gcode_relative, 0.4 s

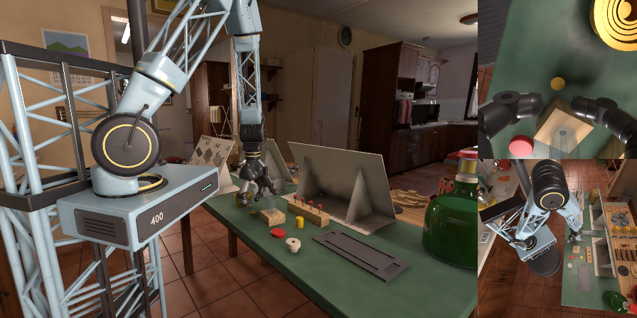R 232 399 860, 0 0 -100, 28 96 0, 28, tips 0 -27 158, 30 125 157, 0 24 160, -30 121 160. Base. Camera 492 -394 1210, -36 91 -21, 93 36 -3

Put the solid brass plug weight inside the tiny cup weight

G91 G1 X0.1 Y0.3 Z-1.9 A0.0 B0.0 C0.0 S28.5
